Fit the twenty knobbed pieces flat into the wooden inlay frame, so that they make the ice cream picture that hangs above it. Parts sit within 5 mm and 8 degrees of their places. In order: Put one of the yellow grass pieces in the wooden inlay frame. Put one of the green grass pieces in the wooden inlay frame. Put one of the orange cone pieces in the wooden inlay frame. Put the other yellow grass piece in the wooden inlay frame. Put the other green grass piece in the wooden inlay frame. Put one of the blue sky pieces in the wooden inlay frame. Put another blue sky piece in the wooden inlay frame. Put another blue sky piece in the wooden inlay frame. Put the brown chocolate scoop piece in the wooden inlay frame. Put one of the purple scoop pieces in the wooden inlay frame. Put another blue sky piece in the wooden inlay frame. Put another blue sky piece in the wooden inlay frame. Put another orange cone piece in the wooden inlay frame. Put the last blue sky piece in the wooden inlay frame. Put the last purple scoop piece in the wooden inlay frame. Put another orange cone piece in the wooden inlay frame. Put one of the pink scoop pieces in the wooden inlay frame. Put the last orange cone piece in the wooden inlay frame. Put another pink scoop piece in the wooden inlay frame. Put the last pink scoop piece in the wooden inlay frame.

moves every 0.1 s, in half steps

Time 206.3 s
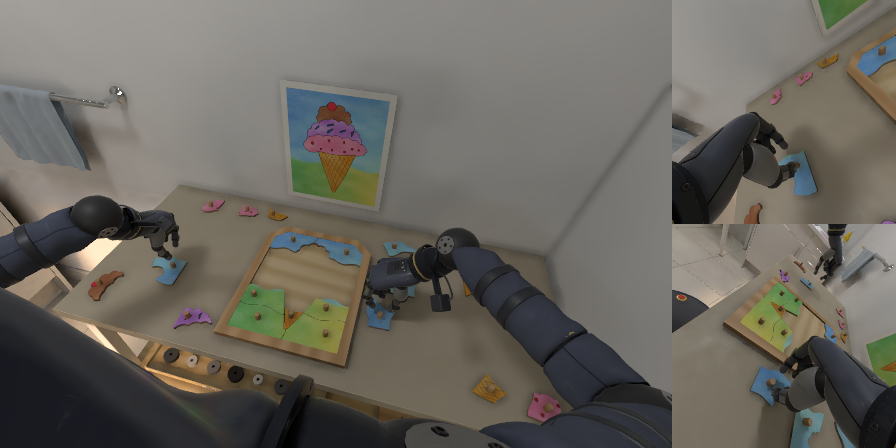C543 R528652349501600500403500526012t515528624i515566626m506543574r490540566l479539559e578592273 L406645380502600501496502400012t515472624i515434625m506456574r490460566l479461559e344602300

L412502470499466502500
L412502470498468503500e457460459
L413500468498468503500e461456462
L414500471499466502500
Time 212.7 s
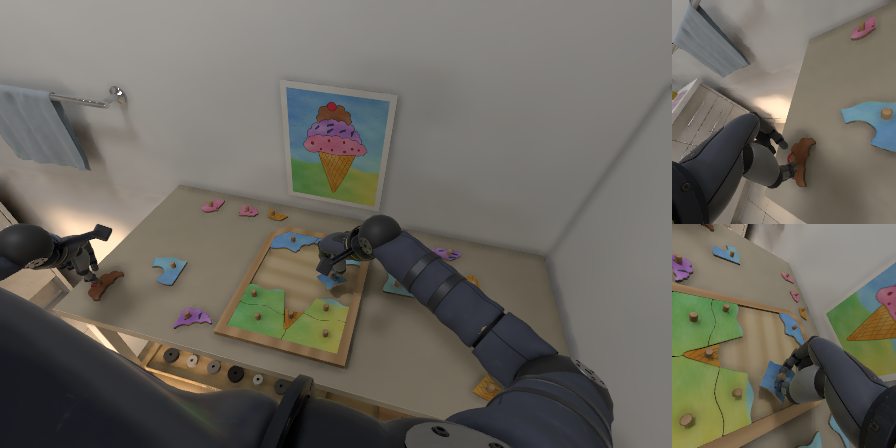C543 R501647367500600499443501582000t515540624i515562625m507545563r490542556l478542551e565600286 L368652368500600500543500410012t515472624i515434625m506456574r490460566l479461559e331590280

R454498529501534498500
R452498528500536500500
R452500528500536500500
R452502528501534498500t501507498r500501500
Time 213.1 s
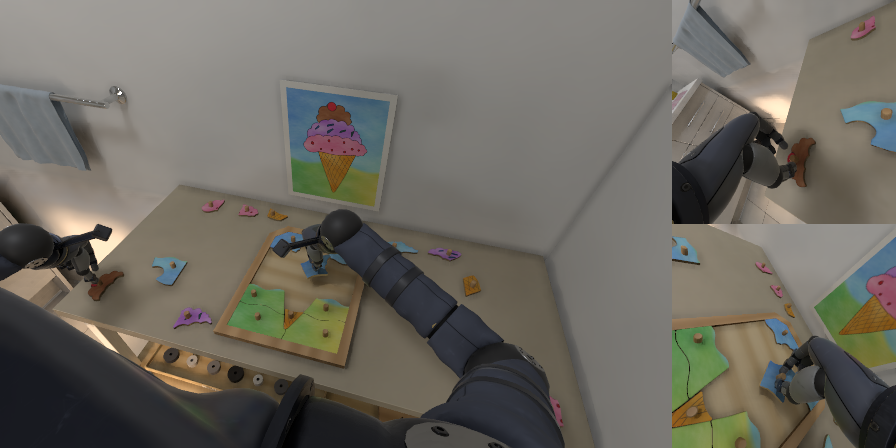C543 R490647373500600499467501594000t515540624i515562625m507545563r490542556l478542551e553606292 L368652368500600500543500410012t515472624i515434625m506456574r490460566l479461559e331590280

R451500530501534498500
R451500530500534500500
R451500530502534501500
R453500531503534499500
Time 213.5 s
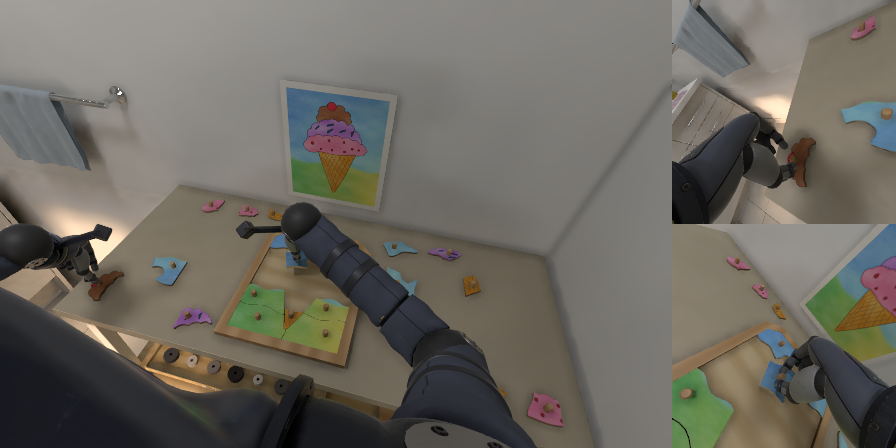C543 R479647380500600499492501600000t515540624i516562625m507545563r490543556l478542551e538610299 L368652368500600500543500410012t515472624i515434625m506456574r490460566l479461559e331590280

R454502529501534498500
R452500528501534498500
R455506528500532500500e433486532
R463516523500528500500e450478532
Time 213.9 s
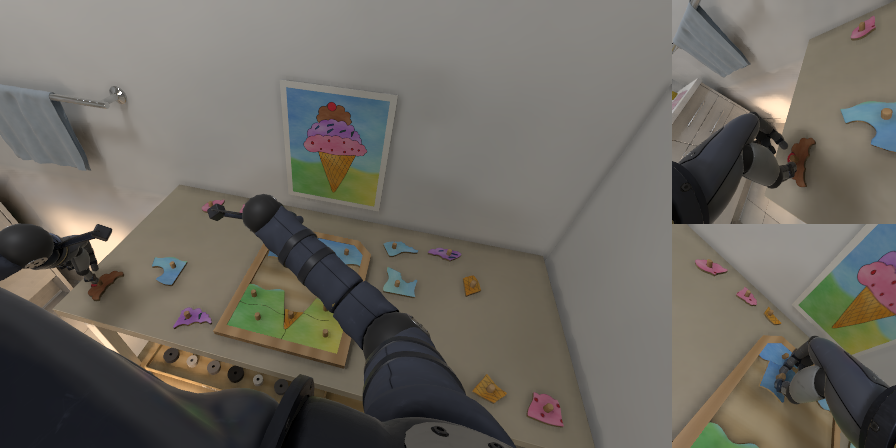C543 R469648387500600499518501598000t515540624i516562625m507545563r490543556l478542551e522609305 L368652368500600500543500410012t515472624i515434625m506456574r490460566l479461559e331590280

R476524518501520498500e471478526
R490528508e492484516
R499522502e504490508
hold
